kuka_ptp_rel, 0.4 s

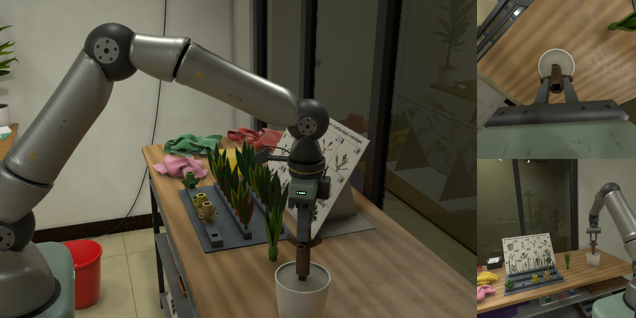R joints -4 33 -24 86 14 64 9, 592 -126 212, 0 0 -100, 53 85 0, 26. Torso joints 505. Base. Camera 229 -918 703, 26 89 -37, 96 -29 -2

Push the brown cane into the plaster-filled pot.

PTP_REL {A1 0.05, A2 0.40, A3 0.19, A4 0.73, A5 0.19, A6 -1.12, A7 -0.14}
GRIP(0.4)
